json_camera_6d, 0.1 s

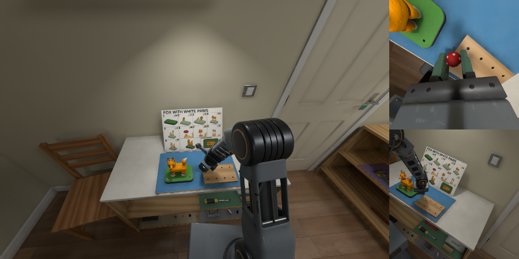R 55 215 765, -27 56 78, 63 -51 58, 28. Base. Camera 761, 0 -75 -66
{"arm": {"position": [0.055, 0.215, 0.765], "rotation": [-0.726, -0.651, 0.222, 0.634, -0.510, 0.581], "gripper": 0.028}, "base": [0.000, 0.000, 0.000]}

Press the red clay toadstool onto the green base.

{"arm": {"position": [0.002, 0.232, 0.750], "rotation": [-0.725, -0.652, 0.220, 0.633, -0.507, 0.585], "gripper": 0.000}, "base": [0.000, 0.000, 0.000]}
